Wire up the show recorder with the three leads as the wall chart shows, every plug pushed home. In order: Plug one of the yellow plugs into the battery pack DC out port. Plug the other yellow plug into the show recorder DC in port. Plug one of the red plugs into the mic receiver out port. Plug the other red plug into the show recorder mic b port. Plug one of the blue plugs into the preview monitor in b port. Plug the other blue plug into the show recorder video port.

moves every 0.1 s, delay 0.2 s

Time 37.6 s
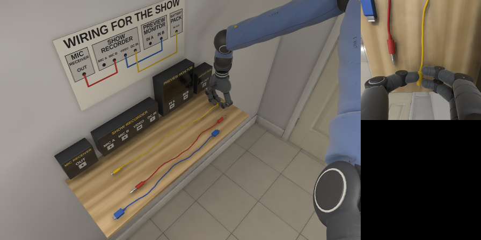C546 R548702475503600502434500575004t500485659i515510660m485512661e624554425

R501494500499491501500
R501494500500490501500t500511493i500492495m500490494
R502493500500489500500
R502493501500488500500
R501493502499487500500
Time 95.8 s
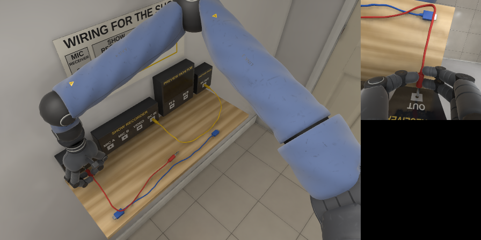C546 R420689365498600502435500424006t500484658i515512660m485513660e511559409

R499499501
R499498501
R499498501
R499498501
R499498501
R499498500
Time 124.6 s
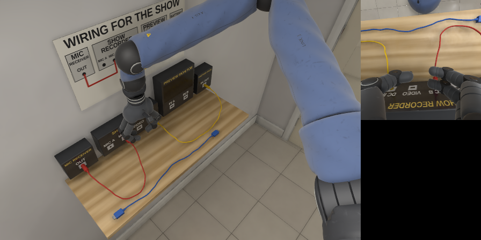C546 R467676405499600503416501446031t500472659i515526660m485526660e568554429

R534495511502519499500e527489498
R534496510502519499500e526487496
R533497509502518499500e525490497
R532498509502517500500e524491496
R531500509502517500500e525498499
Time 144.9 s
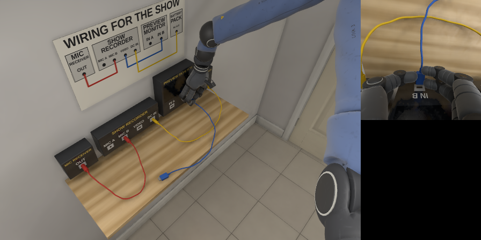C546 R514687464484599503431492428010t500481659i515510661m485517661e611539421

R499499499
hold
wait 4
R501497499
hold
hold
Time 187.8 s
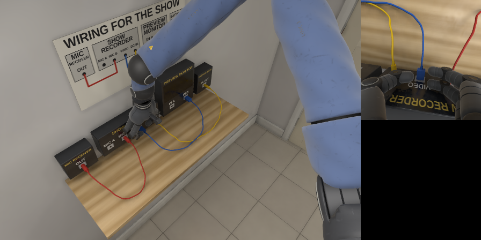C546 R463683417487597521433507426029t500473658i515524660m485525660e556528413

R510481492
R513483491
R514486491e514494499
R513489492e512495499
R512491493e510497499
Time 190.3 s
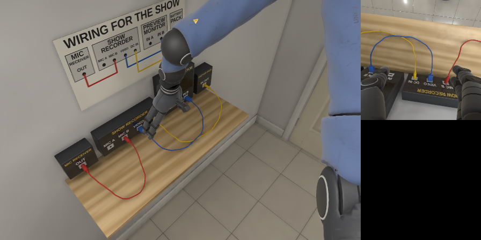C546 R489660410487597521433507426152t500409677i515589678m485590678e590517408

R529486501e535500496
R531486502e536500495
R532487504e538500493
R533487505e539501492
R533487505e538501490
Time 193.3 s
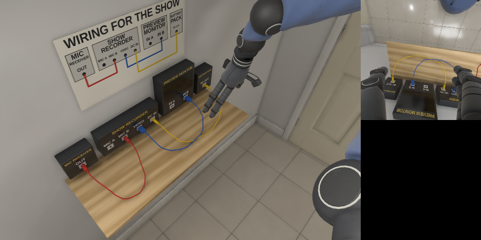C546 R541644421487597521433507426152t500408677i515590678m485591678e654524391

hold
hold
hold
hold
hold
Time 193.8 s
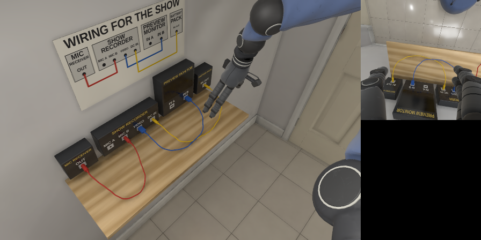C546 R541644421487597521433507426152t500408677i515590678m485591678e654524391

done
